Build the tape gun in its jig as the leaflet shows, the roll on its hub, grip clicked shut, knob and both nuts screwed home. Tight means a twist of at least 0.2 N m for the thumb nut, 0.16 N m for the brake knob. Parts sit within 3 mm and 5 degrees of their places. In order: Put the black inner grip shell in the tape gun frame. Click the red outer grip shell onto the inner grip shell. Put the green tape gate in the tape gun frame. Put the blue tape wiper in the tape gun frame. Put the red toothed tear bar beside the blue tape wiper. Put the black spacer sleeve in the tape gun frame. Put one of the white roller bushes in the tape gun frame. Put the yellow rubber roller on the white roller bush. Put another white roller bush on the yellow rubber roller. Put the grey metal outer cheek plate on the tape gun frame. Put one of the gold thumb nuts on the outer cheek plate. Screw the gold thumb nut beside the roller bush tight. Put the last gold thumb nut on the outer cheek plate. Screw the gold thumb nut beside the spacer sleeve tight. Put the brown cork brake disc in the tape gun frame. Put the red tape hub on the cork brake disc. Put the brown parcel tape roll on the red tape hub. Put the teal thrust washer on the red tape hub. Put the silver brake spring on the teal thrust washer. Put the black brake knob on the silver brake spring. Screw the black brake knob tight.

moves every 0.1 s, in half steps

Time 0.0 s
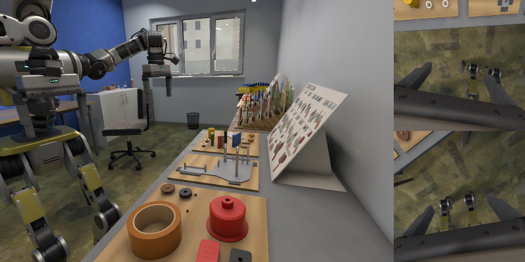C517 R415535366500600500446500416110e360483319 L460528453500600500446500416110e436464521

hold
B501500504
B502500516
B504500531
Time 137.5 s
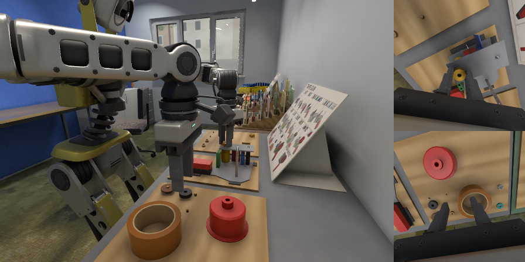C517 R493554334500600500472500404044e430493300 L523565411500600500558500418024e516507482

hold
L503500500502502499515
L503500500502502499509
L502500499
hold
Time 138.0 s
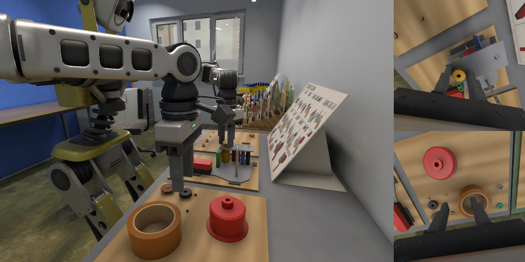C517 R493554334500600500472500404044e430493300 L523565411500600501557501418033e516507482

hold
hold
L500486500
L500472503500500500506
L510466518
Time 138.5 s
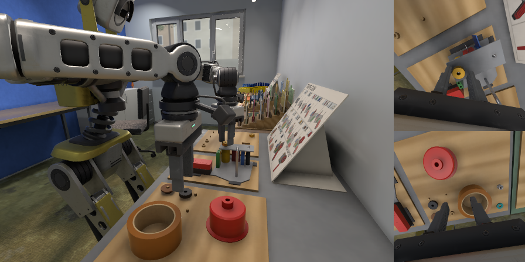C517 R493554334500600500472500404044e430493300 L523563411500600501557500418033e516505482

L522470537
L537486563
L548504586
L554514596
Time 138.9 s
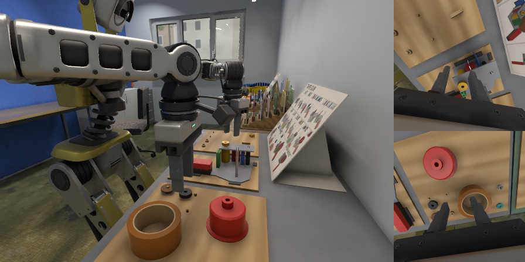C517 R493554334500600500472500404044e430493300 L531558424500600501557500418039e515503494

L556516597
L556518597
L554518596500500500500
L556516595
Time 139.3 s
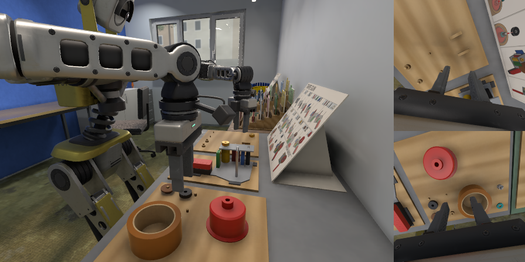C517 R493554335500600500472500404044e430493300 L542562442500600501557500418039e510504508

L557514596
L559516595
L556516592
L551514589500500500500
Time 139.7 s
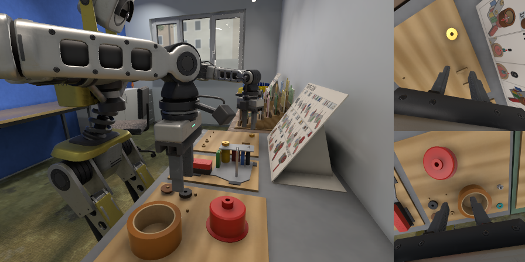C517 R493554335500600500472500404044e430493300 L557566466500600500557500418039e506504516

L543512579
L530510559
L519506537
L509502516
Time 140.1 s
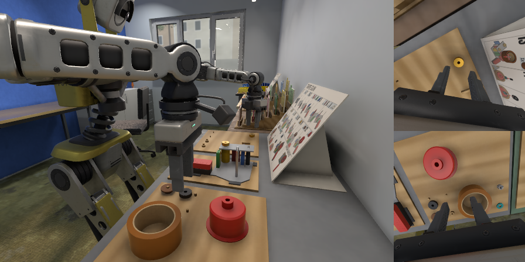C517 R493554335500600500472500404044e430493300 L564568479500600500557500418039e504505518

hold
L500500500
hold
L500502500
L500510500
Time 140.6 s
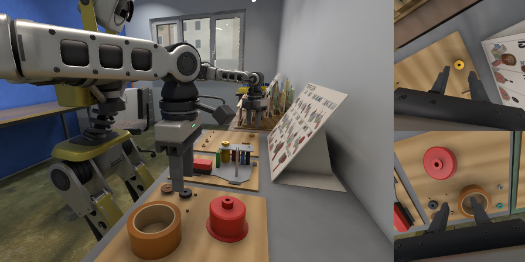C517 R493554334500600500472500404044e430493300 L564568480500600500557500418039e504505518

L501522502
L500536500
L499546498
L500540500
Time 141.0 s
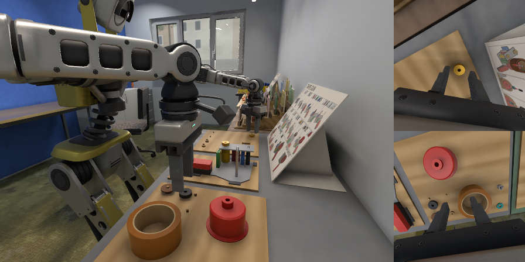C517 R493554335500600500472500404044e430493300 L564576480500600500557501418039e504508517

L500530500
L500520500
L500514500
L500508500
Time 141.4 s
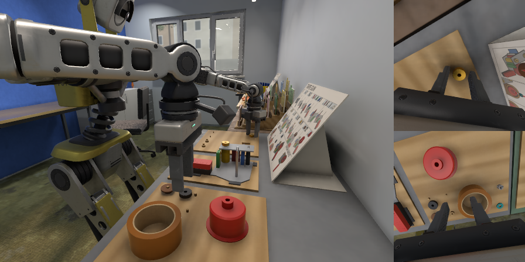C517 R493554335500600500472500404044e430493300 L564580480500600500557500418039e504510516

hold
hold
L500500500500500500461
hold
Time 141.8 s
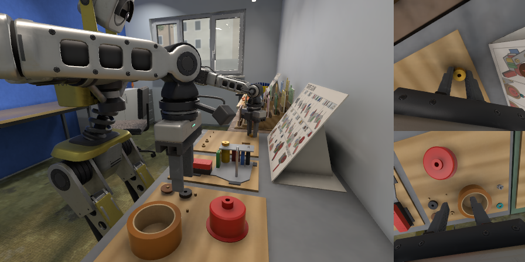C517 R493554335500600500472500404044e430493300 L564581480500600500557500418025e504510516

hold
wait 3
L500486500
L500472497500494500500
L497460484500474500500e504476502
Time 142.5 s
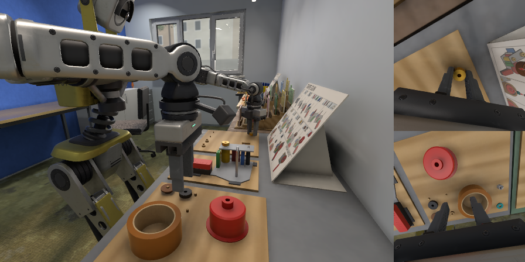C517 R493554335500600500472500404044e430493300 L564578479500600500558500419025e504509517

L491456465500450500500e507476496
L487464448500426500500e508492488
L482476436500410500500e511496482
L479484431500404500500e514496477
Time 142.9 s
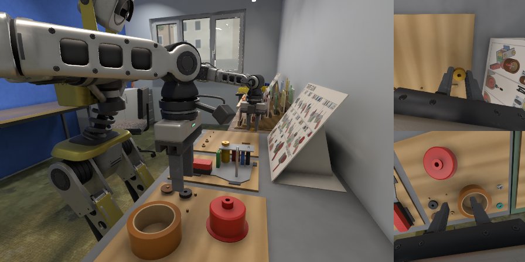C517 R493554335500600500472500404044e430492300 L561570469500600500591500459025e506505514

L479484428500402500500e516504470
L481482429500400500500e516504467
L482486434500400500500e516500467
L482486434499402498500
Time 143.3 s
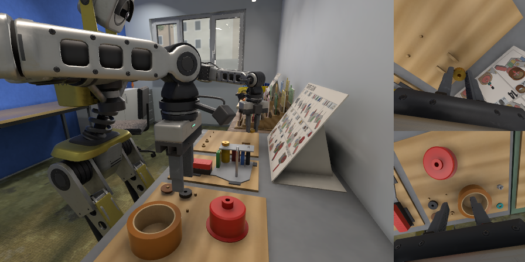C517 R493554335500600500472500404044e430492300 L557567454500600501595500532025e510506508

L482486434500402500500
L483486432500400500500
L485486431500400500500
L482486431500400500500
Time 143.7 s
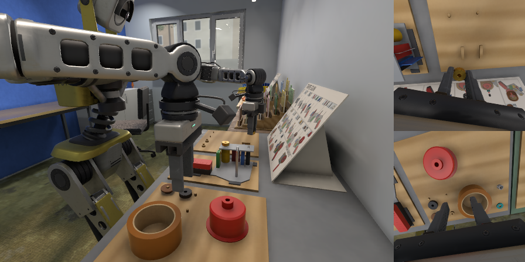C517 R493554334500600500472500404044e430492300 L553564439500600500548500588025e513506499

L481486432500400500500
L479486433500400500500
L479484433499400498500
L481484432500402500500
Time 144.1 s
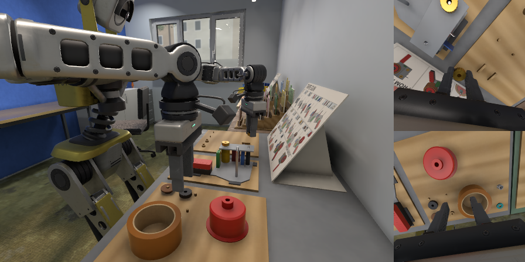C517 R493554334500600500472500404044e430492300 L548560424500600500474500597025e515507488

L482486434500402500500
L480490435500404500500
L482492439500410500500
L486502454500430500500
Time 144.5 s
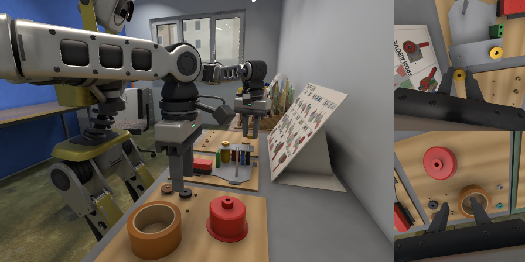C517 R493554335500600500472500404044e430492300 L544558410500600500417500556025e516507476

L491510471500454500500
L495514486500476500500
L498512494
L499508498
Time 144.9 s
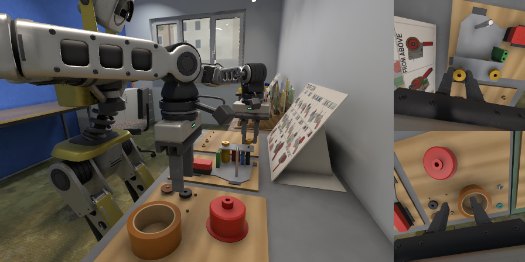C517 R493554335500600500472500404044e430492300 L542560405500600500407500536025e515509472

hold
hold
hold
L500504500
L499508498
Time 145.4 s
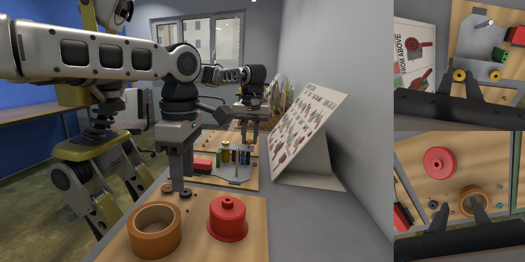C517 R493554335500600500472500404044e430492300 L542561405500600500407500536025e515509472

L497510500
L497508500
L500508500
L500508500
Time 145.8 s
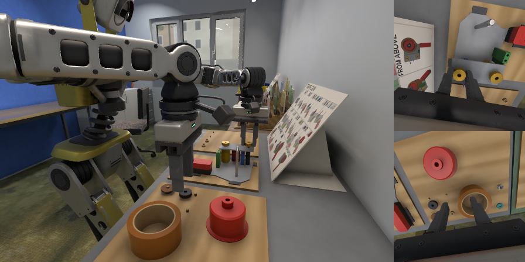C517 R493554335500600500472500404044e430492300 L542563405500600500407500536025e515510472

L500506500
hold
hold
L500506500498548501500
L500506500498598501500
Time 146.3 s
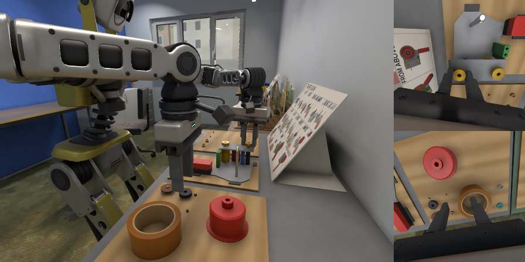C517 R493554335500600500472500404044e430492300 L542563405499600500419500558025e515510472

L500506500500616500500
L501506502500616500500
L501506502500618500500
L501506502500618500500
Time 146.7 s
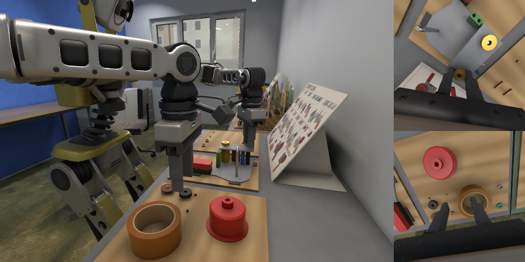C517 R493554335500600500472500404044e430492300 L542563405500600500493500600025e515508472

L501506502500618500500
L501506502500618500500
L501506502500618500500
L501506502500618500500
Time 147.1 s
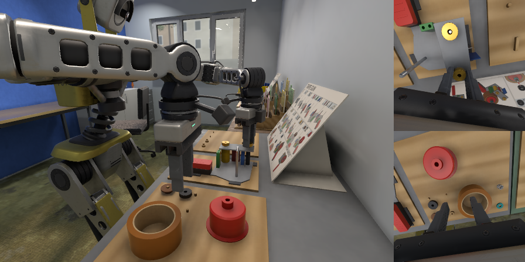C517 R493554335500600500472500404044e430492300 L542563406500600500573500569025e516506473

L503506500500618500500
L503506500500618500500
L503506500500618500500
L502506499500618500500
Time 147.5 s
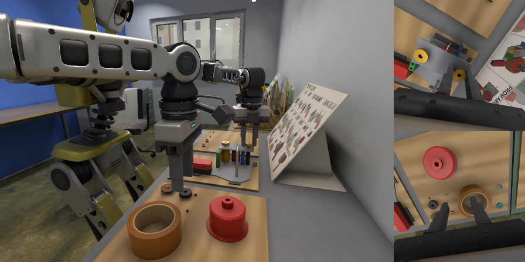C517 R493554335500600500472500404044e430492300 L542563406500600500600500498025e516505473

L502506499500618500500
L502506499500618500500
L502506499501618502500
L502506499501618502500
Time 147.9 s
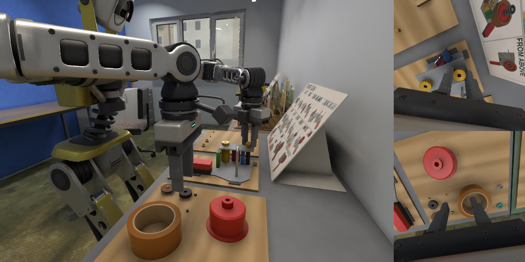C517 R493554335500600500472500404044e430492300 L542563406500600500553500415025e516504473

L500506500500618500500
L500506500500618500500
L500506500500618500500
L499508498500618500500
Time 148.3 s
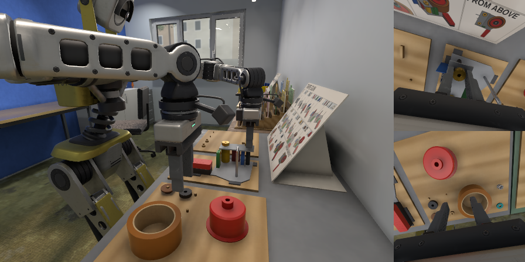C517 R493554335500600500472500404044e430492300 L542563405501600500467500405025e516503473

L500506500501618502500
L500506500501610502500
L500506500500568500500
L500506500500526500500
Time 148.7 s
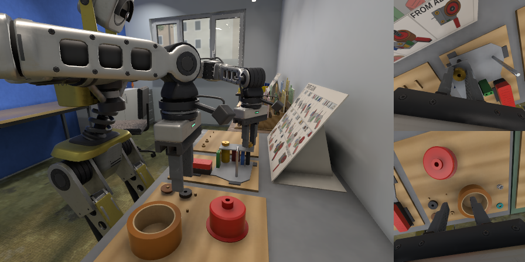C517 R493554335500600500472500404044e430492300 L542563405500600500418500443025e516503473

hold
hold
L500506500500500500514
L500506500500500500509
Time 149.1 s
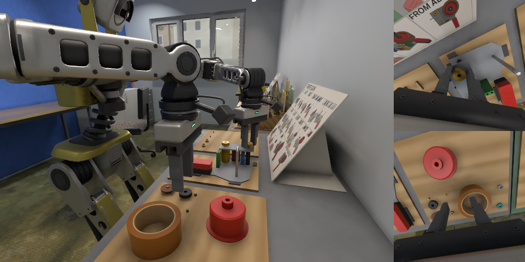C517 R493554335500600500472500404044e430492300 L542564405500600500417500444039e516503473

hold
hold
L500500500500492500500
L500500500500452500500
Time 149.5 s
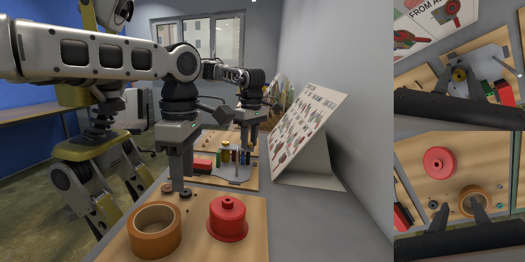C517 R493554334500600500472500404044e430492300 L542564405500600500422500438034e516503473

L500500500500410500500
L500498500500392500500
L500500500500388500500
L500500500500388500500
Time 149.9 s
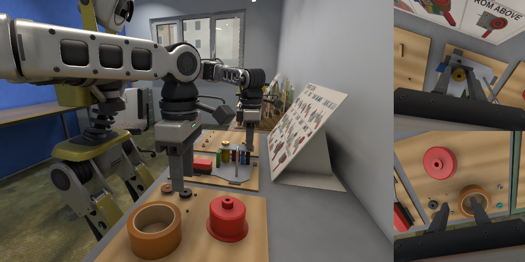C517 R493554334500600500472500404044e430492300 L542564405500600500491500400034e516504472

L500500500500388500500
L500500500500388500500
L500500500500388500500
L500500500500388500500
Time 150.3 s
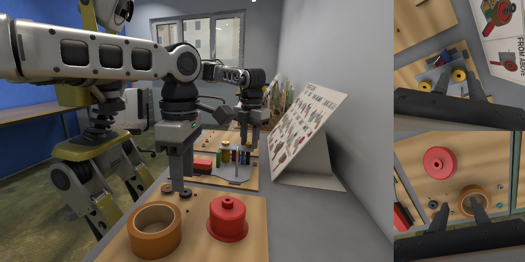C517 R493554334500600500472500404044e430492300 L542564405500600500569500428034e516504472

L500500500500388500500
L500500500500388500500
L500498500500388500500
L500498500500388500500
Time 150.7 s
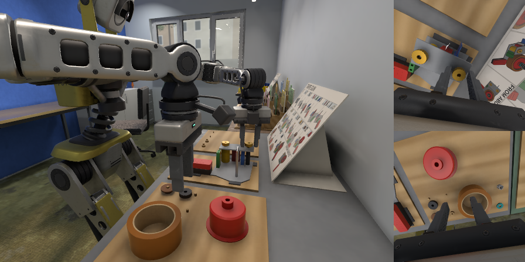C517 R493554335500600500472500404044e430492300 L542564405500600500600500494034e516505472

L500500500500388500500
L501500502500388500500
L501500502502388499500
L500500500502388499500
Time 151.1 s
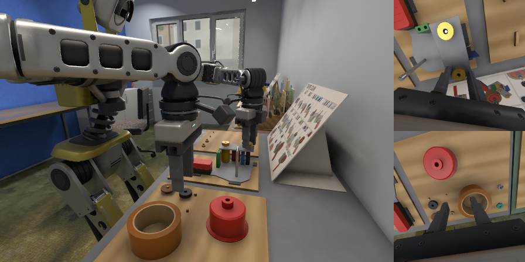C517 R493554335500600500472500404044e430492300 L542564406500600501562500578034e516506472

L499500498500388500500
L500500500500388500500
L501500502500388500500
L500500500500388500500
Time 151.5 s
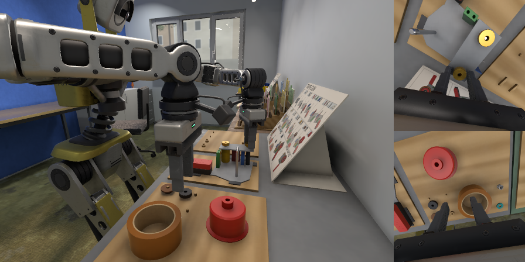C517 R493554334500600500472500404044e430492300 L542564405500600500482500598034e515508472

L500500500500386500500
L500500500500388500500
L500500500500388500500
L500500500500388500500
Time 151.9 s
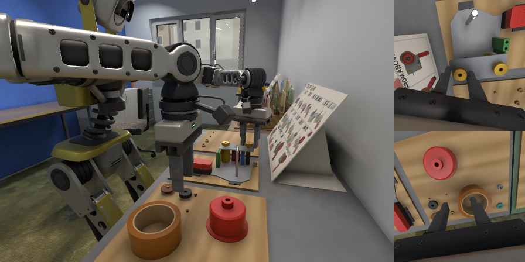C517 R493554334500600500472500404044e430492300 L542564405500600500420500560034e515509473

L500500500500394500500
L499500498500424500500
L499500498500458500466
L500500500500482500500
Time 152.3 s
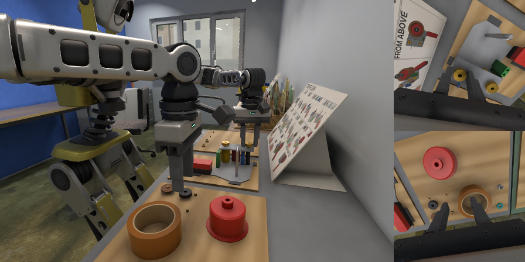C517 R493554334500600500472500404044e430492300 L542564405500600499400500505030e515511472

hold
hold
L501500502500508500500
L503500500500548500500
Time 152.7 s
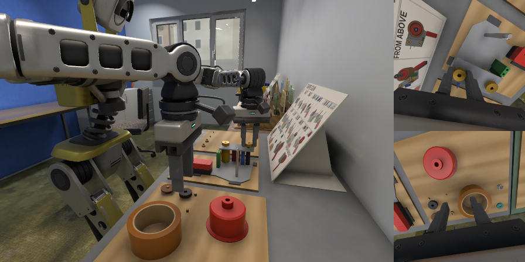C517 R493554334500600500472500404044e430492300 L542564405500600499401500510025e515511473

L503500500500592500500
L503500500500612500500
L501500502500614500500
L501500502500616500500
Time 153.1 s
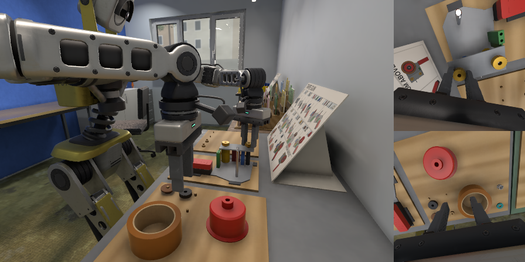C517 R493554334500600500472500404044e430492300 L542564405499600500432500573025e515509473

L501500502500616500500
L503500500500614500500
L503500500500614500500
L503500500499616498500
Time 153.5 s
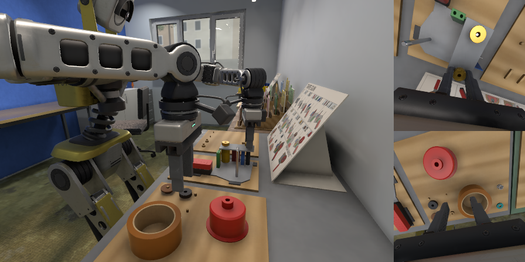C517 R493554335500600500472500404044e430492300 L542564405499600500523500597025e516507472

L502500499499616498500
L502500499499614498500
L502500499500614500500
L502500499500616500500
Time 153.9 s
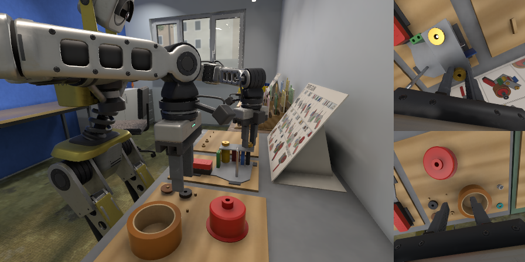C517 R493554335500600500472500404044e430492300 L542564406500600501589500545025e516506472

L502500499500616500500
L502500499498614501500
L502500499498614501500
L502500499498616501500
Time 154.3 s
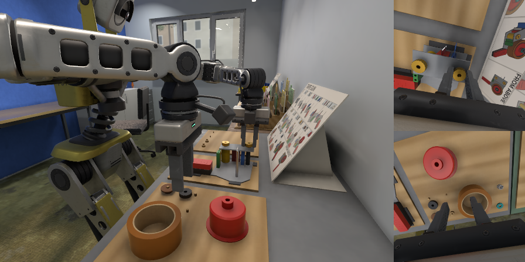C517 R493554335500600500472500404044e430492300 L542564406500600501592500460025e516505472

L502500499500616500500
L502500499500614500500
L500502500500614500500
L500502500500616500500
